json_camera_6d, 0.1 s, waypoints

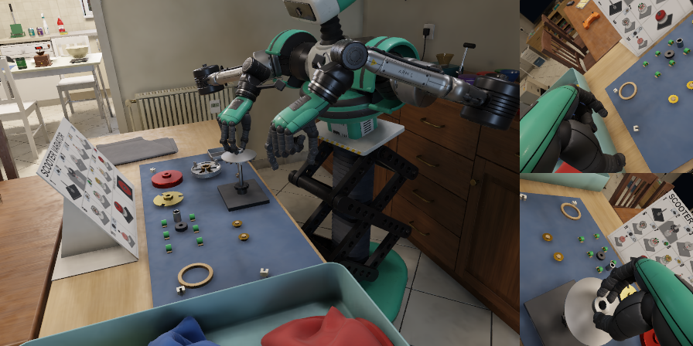R -60 -71 1111, 4 91 41, -66 33 -67, 19, tips 14 30 124, 24 64 125, 6 64 125, -10 43 56, -22 42 51. L 64 -24 778, 6 90 43, 97 -15 17, 38, tips 15 -10 124, 15 -82 125, 6 -43 74, -10 -40 66, -21 -39 60. Base. Camera 572, -6 -90 -43
{"right": {"position": [-0.060, -0.071, 1.111], "rotation": [0.746, 0.243, -0.620, -0.664, 0.329, -0.671], "gripper": 0.019, "thumb": [0.014, 0.030, 0.124], "index": [0.024, 0.064, 0.125], "middle": [0.006, 0.064, 0.125], "ring": [-0.010, 0.043, 0.056], "little": [-0.022, 0.042, 0.051]}, "left": {"position": [0.064, -0.024, 0.778], "rotation": [-0.214, -0.405, 0.889, 0.975, -0.148, 0.167], "gripper": 0.038, "thumb": [0.015, -0.010, 0.124], "index": [0.015, -0.082, 0.125], "middle": [0.006, -0.043, 0.074], "ring": [-0.010, -0.040, 0.066], "little": [-0.021, -0.039, 0.060]}, "base": [0.000, 0.000, 0.000]}

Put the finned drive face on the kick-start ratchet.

{"right": {"position": [-0.056, -0.027, 1.133], "rotation": [0.742, 0.237, -0.627, -0.669, 0.317, -0.672], "gripper": 0.005, "thumb": [0.016, 0.040, 0.121], "index": [0.023, 0.057, 0.123], "middle": [0.007, 0.060, 0.123], "ring": [-0.010, 0.043, 0.056], "little": [-0.022, 0.042, 0.051]}, "left": {"position": [0.063, -0.024, 0.779], "rotation": [-0.214, -0.405, 0.889, 0.975, -0.148, 0.167], "gripper": 0.038, "thumb": [0.015, -0.010, 0.124], "index": [0.015, -0.082, 0.125], "middle": [0.006, -0.044, 0.073], "ring": [-0.010, -0.040, 0.064], "little": [-0.021, -0.039, 0.060]}, "base": [-0.001, 0.000, 0.000]}
